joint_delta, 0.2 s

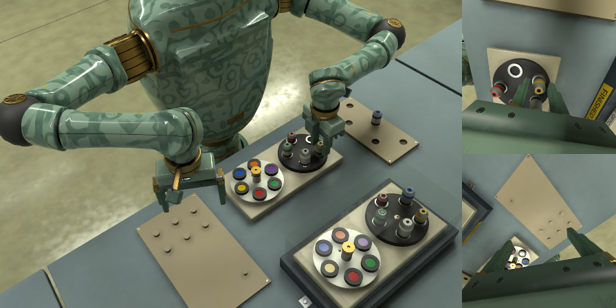R joints 129 62 -114 116 -109 106 -133, 431 -299 1042, 0 0 -100, -49 -87 0, 108. L joints 80 31 -80 116 117 -121 -151, 405 97 916, -1 1 -100, 100 -10 -1, 36. Torso joints 302. Camera 936 -494 1764, -58 34 -74, 58 81 -8

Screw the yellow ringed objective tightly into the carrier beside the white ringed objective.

L520503478499496529637500
